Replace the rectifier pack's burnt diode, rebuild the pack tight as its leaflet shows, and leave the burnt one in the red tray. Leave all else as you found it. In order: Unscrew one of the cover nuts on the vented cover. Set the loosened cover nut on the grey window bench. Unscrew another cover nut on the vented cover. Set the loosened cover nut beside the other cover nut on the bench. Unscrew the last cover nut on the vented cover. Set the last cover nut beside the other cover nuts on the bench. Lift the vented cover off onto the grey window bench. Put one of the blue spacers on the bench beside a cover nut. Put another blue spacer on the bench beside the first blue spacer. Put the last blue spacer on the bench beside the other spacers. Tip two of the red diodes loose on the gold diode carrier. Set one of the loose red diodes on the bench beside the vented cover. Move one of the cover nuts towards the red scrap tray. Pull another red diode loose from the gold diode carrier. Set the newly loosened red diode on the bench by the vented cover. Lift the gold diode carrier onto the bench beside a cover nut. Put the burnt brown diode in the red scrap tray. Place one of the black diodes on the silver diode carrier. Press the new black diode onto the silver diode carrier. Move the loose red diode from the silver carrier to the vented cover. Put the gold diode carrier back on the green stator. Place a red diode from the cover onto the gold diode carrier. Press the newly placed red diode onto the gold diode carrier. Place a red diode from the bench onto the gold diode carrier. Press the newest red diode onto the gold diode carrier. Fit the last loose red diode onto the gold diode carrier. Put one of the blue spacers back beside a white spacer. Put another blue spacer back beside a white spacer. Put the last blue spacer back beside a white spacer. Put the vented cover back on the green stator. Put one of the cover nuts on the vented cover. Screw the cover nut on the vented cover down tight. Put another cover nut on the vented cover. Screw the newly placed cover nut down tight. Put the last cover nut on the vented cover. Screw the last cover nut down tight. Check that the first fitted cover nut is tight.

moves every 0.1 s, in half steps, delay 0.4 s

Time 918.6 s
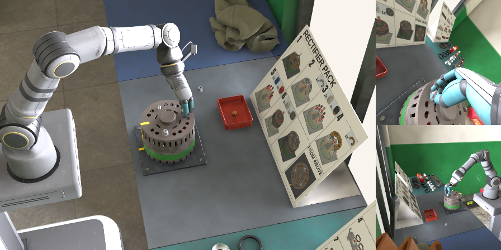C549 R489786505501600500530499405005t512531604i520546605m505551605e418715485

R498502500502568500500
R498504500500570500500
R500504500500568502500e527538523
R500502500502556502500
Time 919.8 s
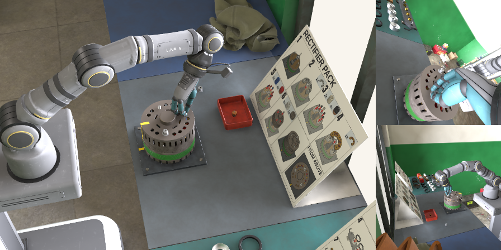C549 R488786504500600498429499430001t513534603i520546604m504549605e434733495

Rt500498500i500502500m500502500
Rt500498500i500502500m500503500
Rt499497500i500503500m500503500
Rt499495500i500506500m500504500
Rt499495501i500506501
Rt499495501m501503501
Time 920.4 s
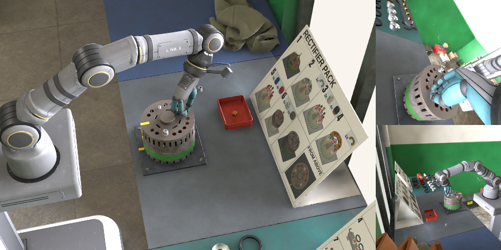C549 R488786505500600499429499430005t514531603i520548605m504551605e434733495

Rt500496501m501503501
Ri500501500
hold
hold
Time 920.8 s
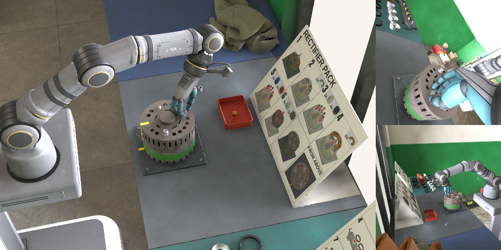C549 R488786505500600499429499430017t513525604i520555605m505554605e434733495

hold
R500498500500494498500t500499500
R498492500500488498500
R498486502502476498500
R498482500502460500500
R500484500502430500500
R500492498500402500500
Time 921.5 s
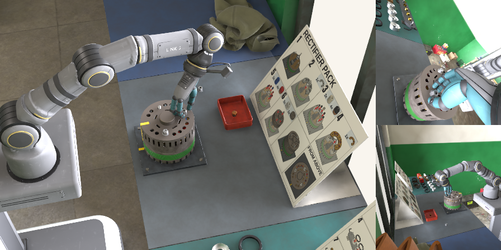C549 R488785505500600498430499428021t513523604i520556605m505556605e433732495

R500496498500384500500
R498498498500378500500
R498498500500376498500
R498498498500376498500
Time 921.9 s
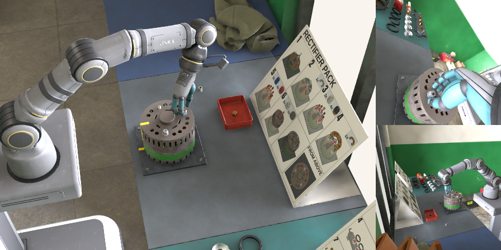C549 R488783505501600499450500414021t513522604i520556605m505557605e430727495

R500498498500376500500
R500500498500378500500
R500500498502378500500
R498500498502380500500
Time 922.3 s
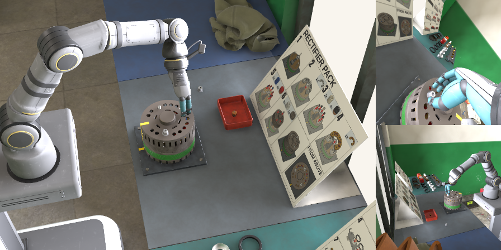C549 R488783504501600500523500403021t513522604i520556605m505557605e415714491

R500498498502394500500
R502498498502412500500
R506498497502424500500
R506500497502426500500
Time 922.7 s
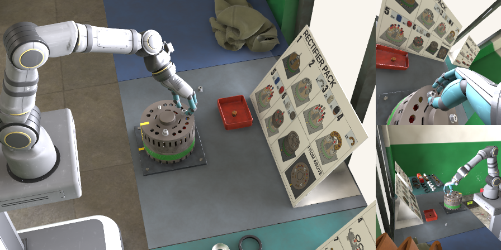C549 R489783505500600501586500449021t513522604i520556605m505557605e399707485

R504498498502426500500
R504498498502424498500
R504500500502416498500
R504500500502400500500
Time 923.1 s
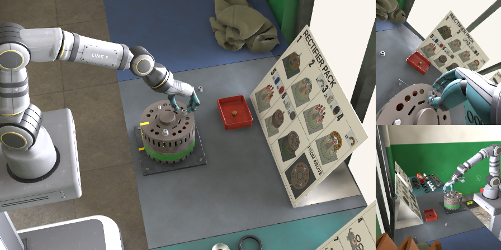C549 R489783505499600501599501513021t513522604i520556605m505557605e393705482

R504500500502384500500e574524456
R502498500502376500500
R502498500502376500500
R500500500502376500500
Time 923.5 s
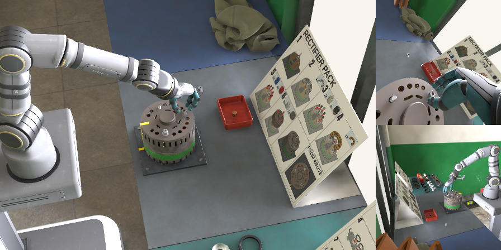C549 R489783505499600501585500553021t513522604i520556605m505557605e396706480

R502502498500376500500
R502502498500376500500
R502500498500376500500
R500500500498376500500
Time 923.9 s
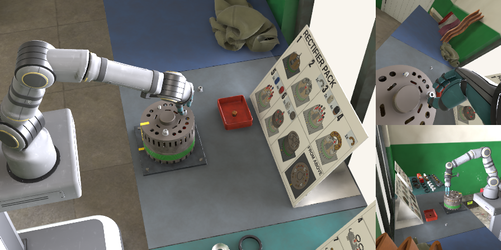C549 R489782506499600501526500597021t513522604i520556605m505557605e411711472

R500502500498390502500
R500506500498418502500
R500510500498446500500
R500512500498466500500
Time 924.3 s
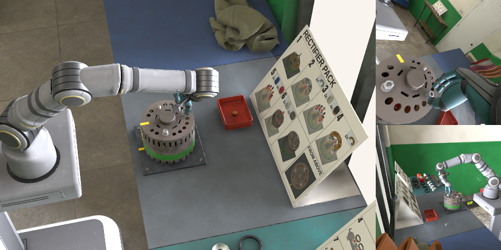C549 R488782506499600501449499586021t513522604i520556605m505557605e428724470

R500512500498480500500
R500512500
hold
hold
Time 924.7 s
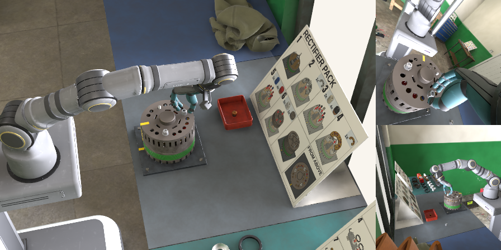C549 R488783506499600500410499544021t513522604i520556605m505557605e438736477

hold
R500500498
R498500498t500502500i500497500m500497500
Rt500504500i500495500m500495500
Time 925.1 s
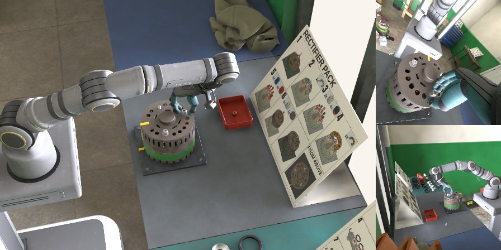C549 R488786506498600499407499536021t513522604i520556605m505557605e439737478

Rt500504500i500495500m500495500
Rt500504500i500495500m500495500
Rt500504500m500496500
hold
Ri499498499m500498499
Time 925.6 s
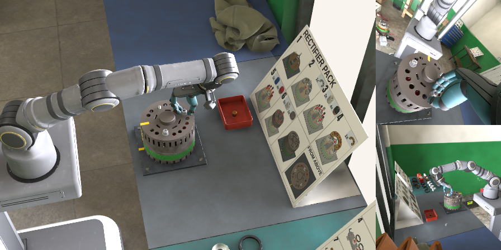C549 R488786506499600499407499536016t513525604i520552605m505553605e439737478

Rt501509497i498494498m500495497
Rt501516494i498491497m499492496
Rt502518492i498491496m499491495
Rt501518493i498490496m499489495
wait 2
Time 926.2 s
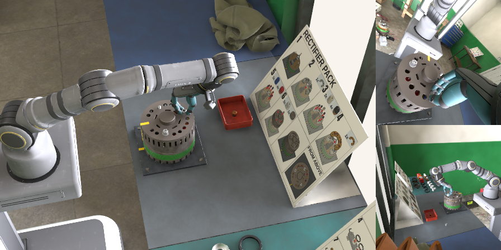C549 R487786506499600499407499536007t513529604i520548605m505549605e439737478

hold
R500498500500512498500
R500498500500526498500
R500498500500544500500
R500498500500558500500
R500498500500566500500i499492497
R500498500500570500500
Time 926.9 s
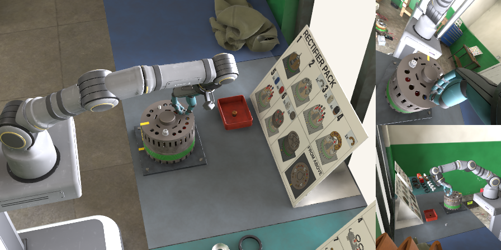C549 R487786506499600499409499540006t513529604i519547605m505549605e438736478

R500498500500570500500
R500498498500570500500t501516494i498493498m500492496
R500498500500568500500t501515494i498494498
R500500500500568500500t502514495
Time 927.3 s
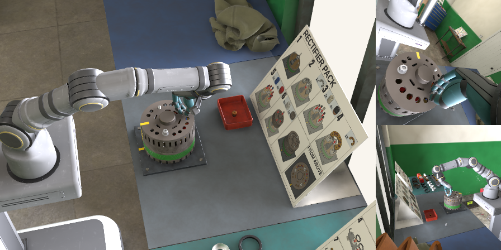C549 R488786506499600499429499570005t513529604i520547605m505548605e434731473

R500498500500568500500t502513496i498495498m500493497
R500498500500568500500t502512496i499496498
R500498500500568500500t502511496m500494497
R500498500500568500500i499497499
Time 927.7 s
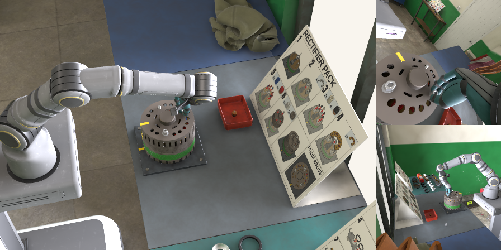C549 R488786506498600500467499594005t511530604i520546605m505549605e426722469

R500500500500568500500t503510497
R500500500500568500500t503514495i498495498m499492496
R500498500500570500500t504515495i498494498m499491496
R500498500500570500500i498493498
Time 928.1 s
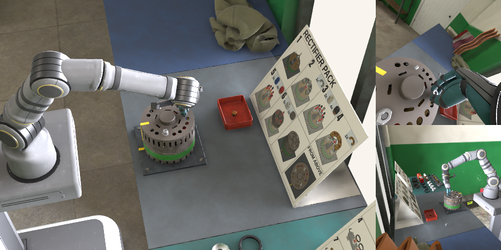C549 R488786506499600501510499599006t511529604i520546605m505549605e416715470

R500498500500568500500t503516494m500491496
R500498500500568500500
R500500500500568500500t503514495i499494497m501492496
R500500500500568502500t503512496i499495498m500493497
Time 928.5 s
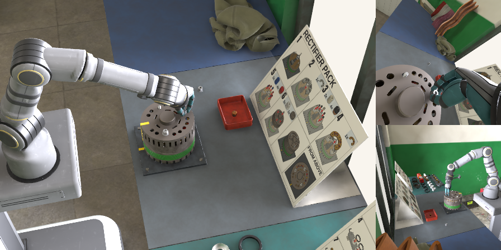C549 R489786506499600501553499585005t512530604i520547605m504548605e406709474

R500500500498568502500t503510497i499496498
R498500500498568502500t503509497m500494497
R500500500500568500500
R500500500500568500500
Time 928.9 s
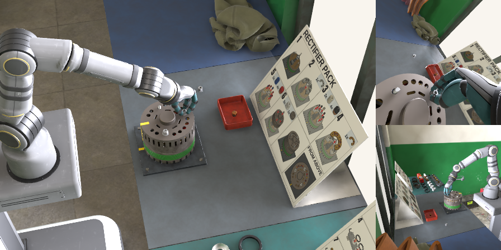C549 R489786505500600502587499550005t512530604i520546605m505549605e396706479

R500500502500570500500t502511497i498493498m500493497
R500498500498570500500t502513495i498492497m500492496
R500498500498570500500m500491496
R502498500498570500500t502512496i498492497
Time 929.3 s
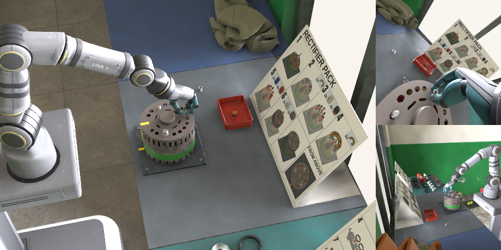C549 R489786505500600502599500514005t512530604i520547605m505549605e394705482

R502498500498570500500t503510497i498493498
R500498500498570500500m499492497
R500498500498570500500t503509497i498494498
R500500500500570500500t503506498i499496498m499493497
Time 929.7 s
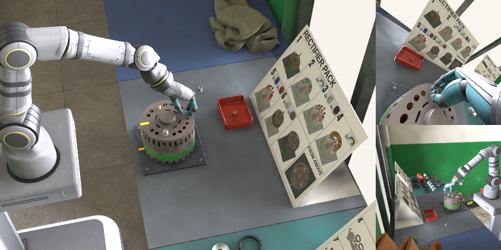C549 R489786505500600502595500470005t512531603i521547605m506550606e395706484

R500500500500570500500t503504499m500495498
R500500500500570500500t502503499i499497499
R500500500498570502500
R500500500498570502500
